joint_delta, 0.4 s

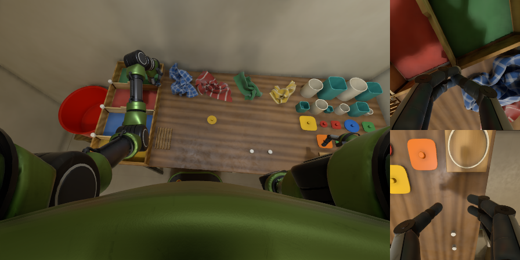R joints 75 7 110 40 -102 118, 258 -610 127, 0 0 -100, -100 -2 0, 45, tips 0 -32 146, 12 30 147, -12 30 147. L joints 4 24 78 25 -70 141, 672 215 89, 1 0 -100, 83 -56 1, 0, tips 0 1 142, 12 -2 144, -12 -1 144. Torso joints 657. Base. Head 0 69. Camera 87 -2 837, 36 0 -93, 0 -100 0

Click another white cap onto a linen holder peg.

R496501500498501503501t500500500i500500500m500500500 L499503474503519492500t500483489i500514493m500514492 B500500500 E500500
